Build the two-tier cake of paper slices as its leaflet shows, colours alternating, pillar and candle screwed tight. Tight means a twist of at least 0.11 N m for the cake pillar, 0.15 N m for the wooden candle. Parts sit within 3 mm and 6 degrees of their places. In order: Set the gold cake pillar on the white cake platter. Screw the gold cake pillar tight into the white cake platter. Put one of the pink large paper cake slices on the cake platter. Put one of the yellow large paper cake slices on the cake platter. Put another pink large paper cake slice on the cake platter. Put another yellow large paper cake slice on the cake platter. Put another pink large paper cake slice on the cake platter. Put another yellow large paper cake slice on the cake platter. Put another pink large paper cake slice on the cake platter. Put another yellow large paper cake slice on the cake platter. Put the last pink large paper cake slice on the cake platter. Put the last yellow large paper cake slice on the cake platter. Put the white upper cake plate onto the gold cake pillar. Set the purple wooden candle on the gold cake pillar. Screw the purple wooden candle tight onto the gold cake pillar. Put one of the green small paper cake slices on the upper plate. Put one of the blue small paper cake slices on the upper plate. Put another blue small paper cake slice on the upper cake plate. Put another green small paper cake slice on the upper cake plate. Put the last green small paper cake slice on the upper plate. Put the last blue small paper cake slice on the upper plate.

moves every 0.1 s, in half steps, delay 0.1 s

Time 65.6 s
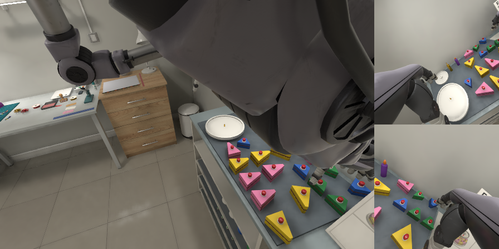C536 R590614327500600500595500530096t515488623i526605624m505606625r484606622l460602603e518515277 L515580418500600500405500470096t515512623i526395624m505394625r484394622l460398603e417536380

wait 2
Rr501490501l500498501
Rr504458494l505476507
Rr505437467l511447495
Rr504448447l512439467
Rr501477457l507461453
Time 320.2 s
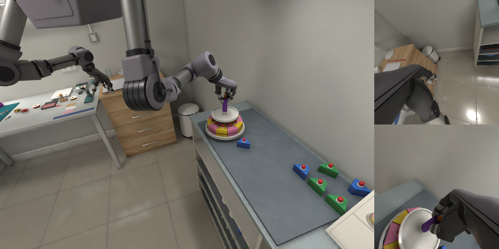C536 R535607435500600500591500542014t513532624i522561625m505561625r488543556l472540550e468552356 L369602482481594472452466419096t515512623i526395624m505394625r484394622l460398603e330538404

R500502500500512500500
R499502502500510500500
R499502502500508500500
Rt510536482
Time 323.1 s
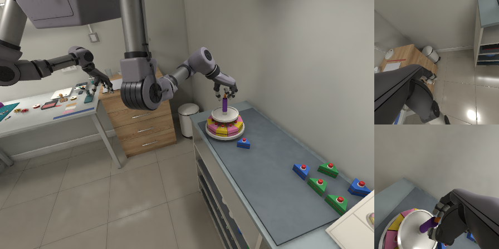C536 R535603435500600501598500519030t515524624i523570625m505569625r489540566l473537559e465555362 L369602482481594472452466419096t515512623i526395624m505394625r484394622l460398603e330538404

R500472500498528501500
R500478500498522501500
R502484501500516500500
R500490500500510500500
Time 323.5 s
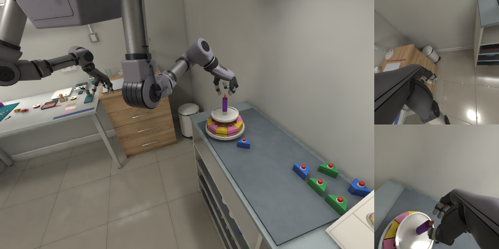C536 R535596435500600500600500499030t515524624i523570625m505569625r489540566l473537559e463557368 L369602482481594472452466419096t515512623i526395624m505394625r484394622l460398603e330538404

R500494500500506500500
R500496500498504499500
hold
R499500502500500500500
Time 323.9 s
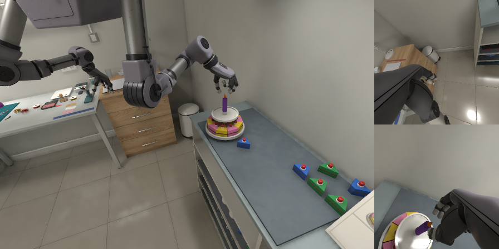C536 R535595435500600500600500493030t515524624i523570625m505569625r489540566l473537559e463558370 L369602482481594472452466419096t515512623i526395624m505394625r484394622l460398603e330538404

hold
R500500500
Rm500499500
R507500490500502500500t500503500i500497500m500495500
R517500476500504500500t500504500i500496500m500495500
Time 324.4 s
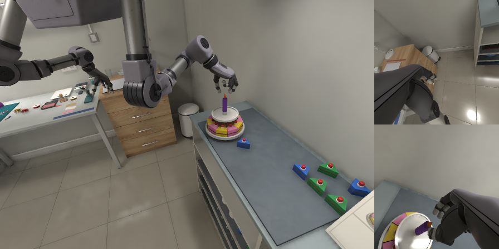C536 R535595435500600500600500492030t515524624i522570625m505569625r489540566l473537559e463558371 L369601482481594472452466419096t515512623i526395624m505394625r484394622l460398603e330538404

R527498462500506500500i500496500m500495500
R532500453500506500500t500503500i500496500m500497500
R526500458500506500500t500503500i500496500
R519500470t500501500i500499500
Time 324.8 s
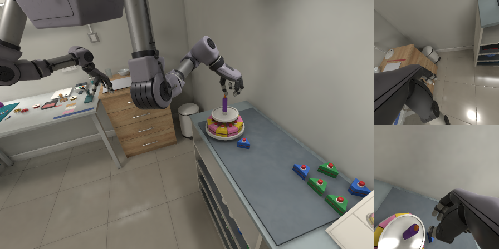C536 R541595426500600500599500488020t515528624i522564625m505563626r489540566l473537559e472555361 L369602482481594472452466419096t515512623i526395624m505394625r484394622l460398603e330538404

R513500485500502500500t501507498i500497499m500496498r500500499
R509500490t500501500i500499500m500499500r500499500
Rt500501500m500499500r500499500
Rt500507499i500497500m500497499r500500498l500500498
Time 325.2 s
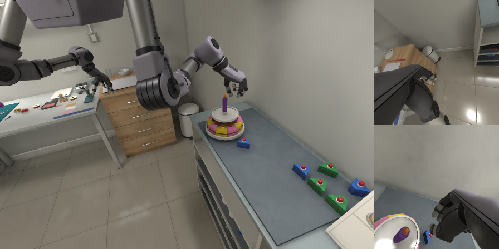C536 R544595422500600500599500487014t515532623i522562625m505561625r489540566l473537559e478552354 L369602482481594472452466419096t515512623i526395624m505394625r484394622l460398603e330538404

Rt500499501i500501500m500501500r500501500l500500501
R500500500t500499501i500501500l500500501
Rm500503501
R500506500t500498500r500500501e500508500 L500506500e500506500
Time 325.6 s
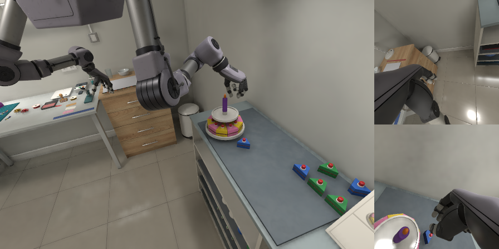C536 R543595422500600500599500487014t515532624i522562625m505561625r489540566l473537560e478551354 L369602482481594472452466419096t515512623i526395624m505394625r484394622l460398603e330538404

R500520500e500522500 L500522500e500522500
R500534500e500536500 L500536500e500536500
R500540500e500542500 L500540500e500542500
R500536500e500538500 L500536500e500538500
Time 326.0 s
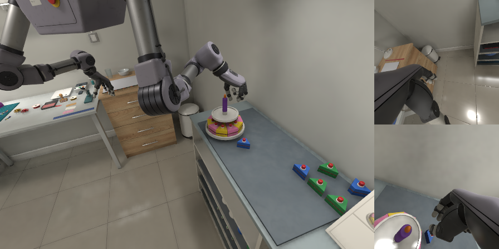C536 R543600422500600500599500487016t515531624i522562625m505562625r489540566l473537560e478556354 L369607482481594472452466419096t515512623i526395624m505394625r484394622l460398603e330543404

R500522500e500524500 L500522500e498524499
hold
hold
hold
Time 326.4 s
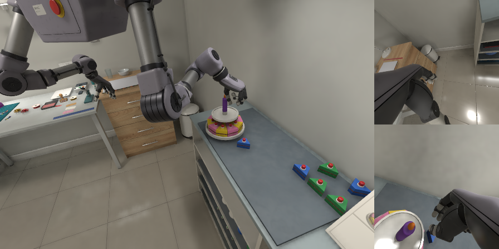C536 R543604422500600500599500487016t515531624i522562625m505562625r489540566l473537560e478561354 L369611482481594472452466419096t515512623i526395624m505394625r484394622l460398603e330548404

hold
hold
R511506484500506500500
R522512467500510500500
R538518444500514500500
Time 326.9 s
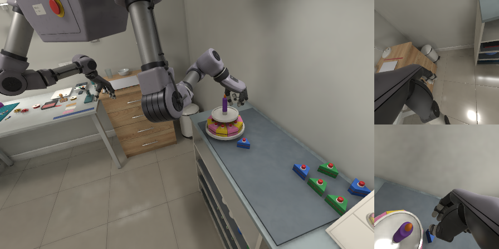C536 R545605420500600500599500484016t515531624i522562625m505562625r489540566l473537560e479560353 L369611482481594472452466419096t515512623i526395624m505394625r484394622l460398603e330548404

R549522429500518500500
R558526419500522500500
R559528415500524500500
R559526415500524500500
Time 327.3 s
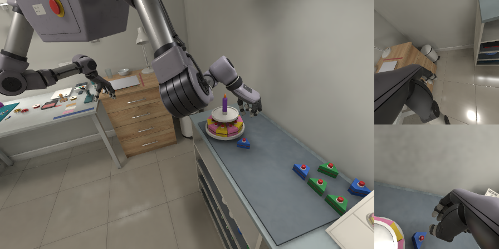C536 R556610404500600500595500470016t515531624i522562625m505562625r489540566l473537560e496548340 L369611482481594472452466419096t515512623i526395624m505394625r484394622l460398603e330548404

R560526413500524500500
R560526413500524500500
R557526414498522499500
R557526416498522499500
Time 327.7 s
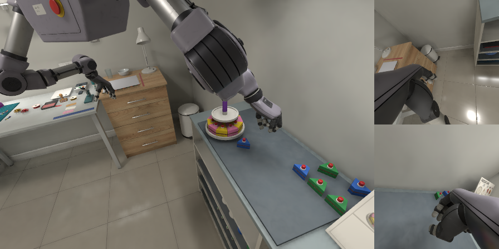C536 R569616385500600500588500453016t515531624i522562625m505562625r489540566l473537560e512530332 L369611482481594472452466419096t515512623i526395624m505394625r484394622l460398603e330548404

R558526417500524500500
R560526413500524500500
R559524415500524500500
R555524416498524499500
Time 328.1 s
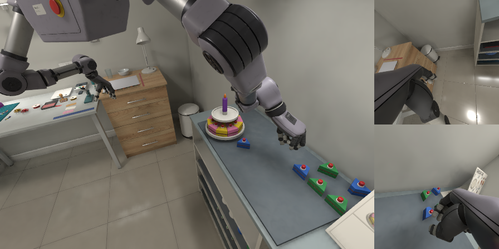C536 R582622366500600500579501438016t515531624i522562625m505562625r489540566l473537560e520523333 L369611482481594472452466419096t515512623i526395624m505394625r484394622l460398603e330548404

R553524415498522499500
R547522422500520500500
R542522431500520500500
R536520446498516499500
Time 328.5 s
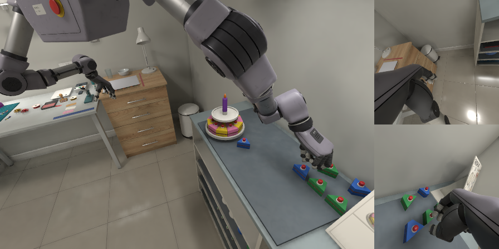C536 R594627348499600501567501426016t515531624i522562625m505562625r489540566l473537560e521525336 L369611482481594472452466419096t515512623i526395624m505394625r484394622l460398603e330548404

R527518462498510499500
R515518477498506499500
R507516490499504498500
R501514498
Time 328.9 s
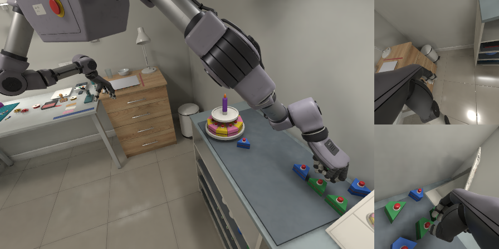C536 R599631341499600500561501421016t515531624i522562625m505562625r489540566l473537560e521533341 L369611482481594472452466419096t515512623i526395624m505394625r484394622l460398603e330548404

R500508500
R500504500
hold
hold
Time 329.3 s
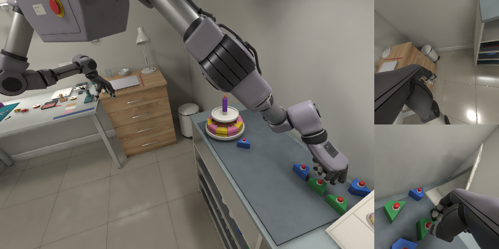C536 R599633341500600500561500420016t515531624i522562625m505562625r489540566l473537560e520535343 L369611482481594472452466419096t515512623i526395624m505394625r484394622l460398603e330548404

hold
R500514500
R500526500
R500528500
R500524500
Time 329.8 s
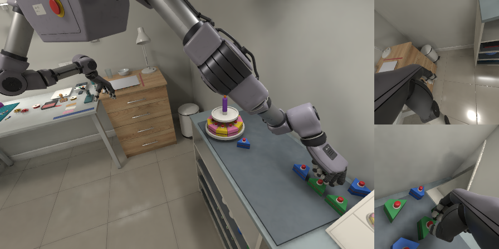C536 R599636341500600500561500420016t515531624i522562625m505562625r489540566l473537560e519539345 L369611482481594472452466419096t515512623i526395624m505394625r484394622l460398603e330548404

R500516500
R500508500
hold
hold
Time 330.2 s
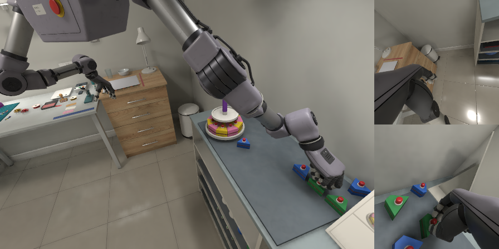C536 R599640341500600500561500421016t515531624i522562625m505562625r489540566l473537560e518543350 L369611482481594472452466419096t515512623i526395624m505394625r484394622l460398603e330548404

hold
Rt500501500i500499500m500498500
Rt500504500i500496500m500495500
hold
Rt500504500i500496500m500495500
Rt500504500i500496500m500495500
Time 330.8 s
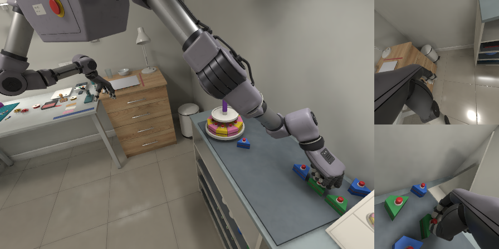C536 R599640341500600500561500420010t515534624i522559625m505558625r489540566l473537560e518543350 L369611482481594472452466419096t515512623i526395624m505394625r484394622l460398603e330548404

Rt500499500i500496500m500495500
Rt500501500i500499500m500499500
Rt500506498i500499499m500498498r500500499l500500499
Rt501512497i500498499m500497498r500500497l500500497
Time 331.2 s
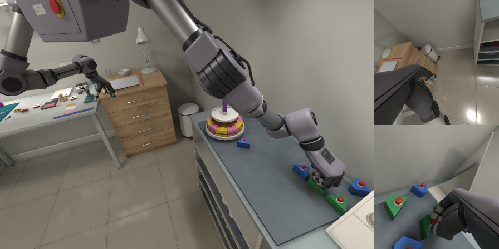C536 R599640341500600500561500420008t515533625i521557626m505555626r489540566l473537560e518543350 L369611482481594472452466419096t515512623i526395624m505394625r484394622l460398603e330548404

Rt501513496i500496498m500495497
Ri500495498r500500497
R500498500i500494498m500494497r500500497l500500498
R499482502l500500498
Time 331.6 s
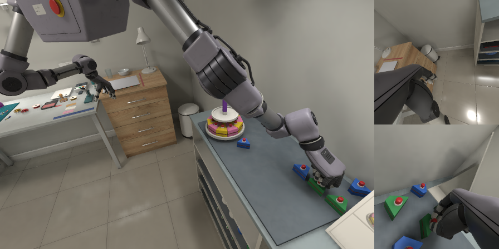C536 R599640341500600500561500420006t515536624i521558625m505556625r489540563l473537557e518543350 L369611482481594472452466419096t515512623i526395624m505394625r484394622l460398603e330548404

R499462504r500500497l500500498
R494434513500496500500r500500497l500500498
R482418528500490500500
R459428549499488502500r500501497l500501498
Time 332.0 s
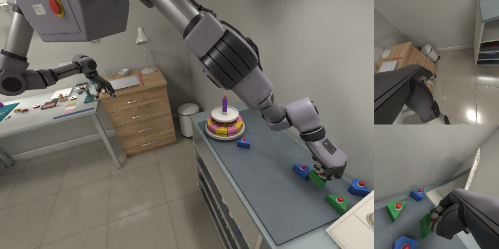C536 R598629343501600500562499422005t515536624i521558625m505555625r489540559l473537554e520533341 L369611482481594472452466419096t515512623i526395624m505394625r484394622l460398603e330548404

R439446568499486502500
R432466581499486502500
R433478585499488502500i499493498r500501499l500501498
R437484584499488502500
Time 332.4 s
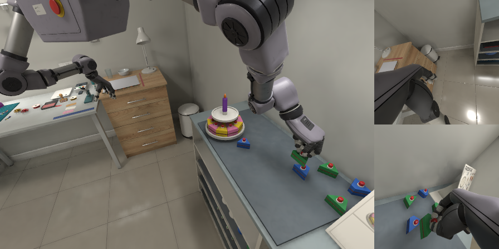C536 R586618358501600498570498429005t515536624i521558625m505554625r488541557l473538553e528512334 L369611482481594472452466419096t515512623i526395624m505394625r484394622l460398603e330548404

R435486586499486502500
R432484587498486499500
R431482583498486499500
R429484582500486500500
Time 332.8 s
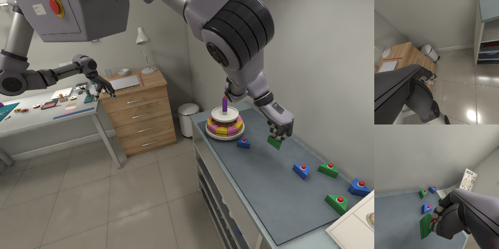C536 R571614376502600497577497436005t515536624i521558625m505554625r488542556l472539551e522519332 L369611482481594472452466419096t515512623i526395624m505394625r484394622l460398603e330548404

R429484584500486500500
R429486582500488500500
R432484581501488498500
R432484579499486498500
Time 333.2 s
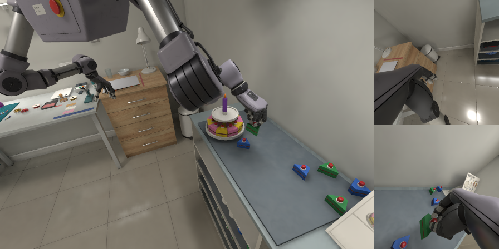C536 R555610394502600497583497444005t515536624i521558625m505554625r488542556l472539551e502541335 L369611482481594472452466419096t515512623i526395624m505394625r484394622l460398603e330548404

R432484581498486499500
R431484585500486500500
R434484581501488498500
R437484578499488498500
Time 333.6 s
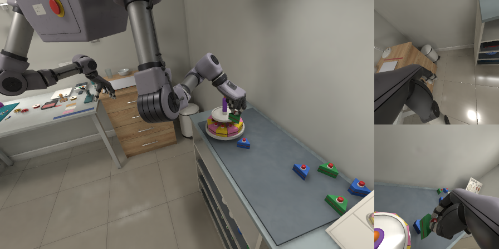C536 R540607411503600496588495453004t515536624i521558625m505554625r488542556l472539551e477560352 L369611482481594472452466419096t515512623i526395624m505394625r484394622l460398603e331548404

R441484571498488499500m500497499r500501500l500501500
R454490554500492500500
R468494539500494500500
R481502522500496500500
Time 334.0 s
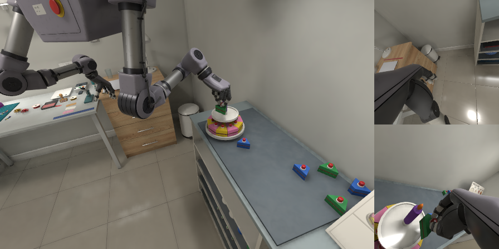C536 R529604424504600496591494459005t515536624i521558626m505554625r488543556l472540551e455566371 L369611482481594472452466419096t515512623i526395624m505394625r484394622l460398603e330548404

R492508512
R496510505502498501500
R499506502
R500504500
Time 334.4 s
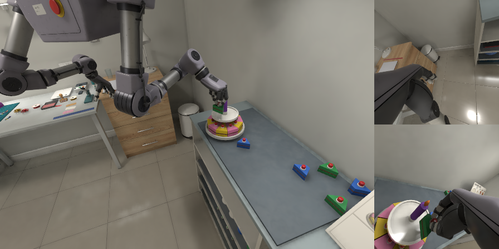C536 R527605427504600496592495461005t515536624i521558626m505554625r488543556l472540551e451566375 L369611482481594472452466419096t515512623i526395624m505394625r484394622l460398603e330548404

hold
hold
hold
R500508500502490494500
R501518498503484488500
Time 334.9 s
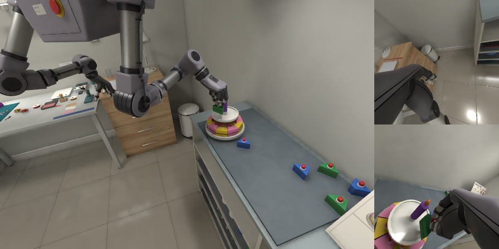C536 R527605427505600497592494462005t515536624i521558626m505554625r488543556l472540551e451566375 L369611482481594472452466419096t515512623i526395624m505394625r484394622l460398603e330548404

R501526498502488492500
R503526505
R505520505
R503516503
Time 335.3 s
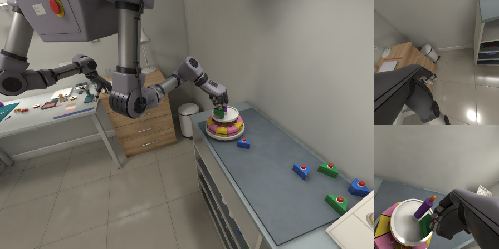C536 R528611427510600498594490468004t515536624i521558626m505554625r488543556l472540551e449565371 L369611482481594472452466419096t515512623i526395624m505394625r484394622l460398603e330548404

R502512501
R502510501
R500510500
R498508499
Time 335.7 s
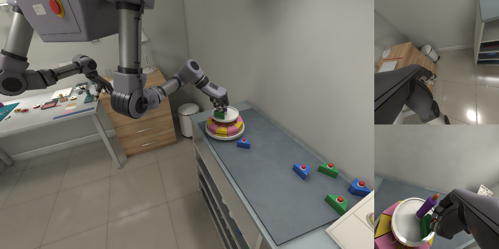C536 R528613428510600498594490468004t515536624i521558626m505554625r488543556l472540551e450565371 L369611482481594472452466419096t515512623i526395624m505394625r484394622l460398603e330548404

R498504499
hold
Ri499492497
hold
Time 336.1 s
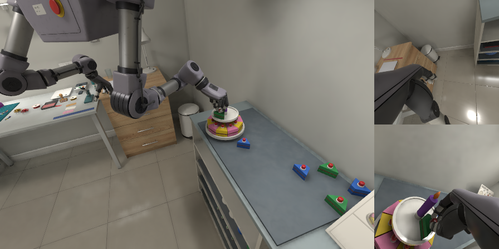C536 R528614428510600498594490468004t515536624i521558626m505554625r488543556l472540551e450565371 L369611482481594472452466419096t515512623i526395624m505394625r484394622l460398603e330548404

hold
Rt501505499i500496499m500498500
Rt500501500i500501500m500501500
Rt500499500
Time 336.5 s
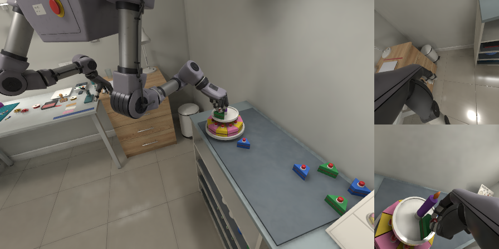C536 R528614428510600498594490468005t515536624i521558626m505554625r488543556l472540551e450565371 L369611482481594472452466419096t515512623i526395624m505394625r484394622l460398603e330548404

Ri500501500
Rt500499500m500501500
Rt500499500i500501500m500502500
Rt500496500i500504500m500504500
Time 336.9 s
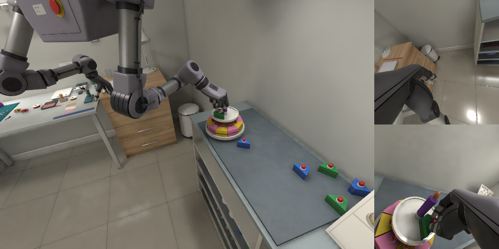C536 R528614428510600498594490468008t515534624i522560626m505556625r488543556l472540551e450565371 L369611482481594472452466419096t515512623i526395624m505394625r484394622l460398603e330548404

Rm500504500
Rt500498500i500502500m500504500r500499502l500499502
Rm500503500r500498506l500499504
R500492500r500497507l500499504
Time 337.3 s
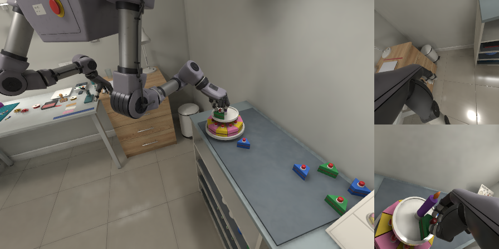C536 R528614428510600498594490468015t515531624i522563626m505560625r488542557l472539552e450565371 L369611482481594472452466419096t515512623i526395624m505394625r484394622l460398603e330548404

R502478499r500498506l500499505
R508476492500502500500m500501500r500499504l500499504
R520488479500506500500r500500503l500499504
R534510462501514502500
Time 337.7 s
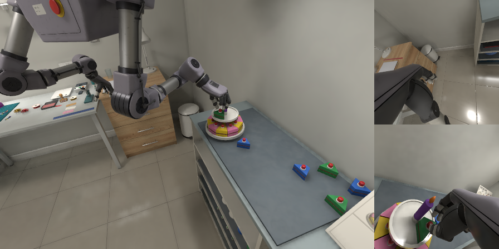C536 R529610426510600498594490467016t515531624i522563626m505562625r489540565l473538558e451565371 L369611482481594472452466419096t515512623i526395624m505394625r484394622l460398603e330548404

R547530449501522504500
R555542438500526506500
R558544433502528507500
R556542433502528507500
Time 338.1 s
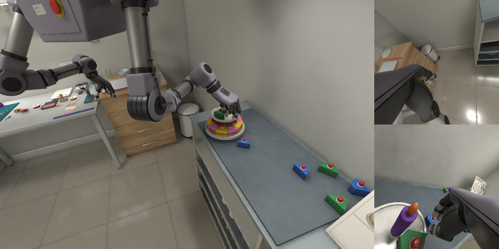C536 R540618415506600498588494452016t515531624i522563626m505562625r489540566l473538559e466565361 L369611482481594472452466419096t515512623i526395624m505394625r484394622l460398603e330548404

R553540436500526506500
R543540450501522504500
R528540468501518502500
R516538481501514502500
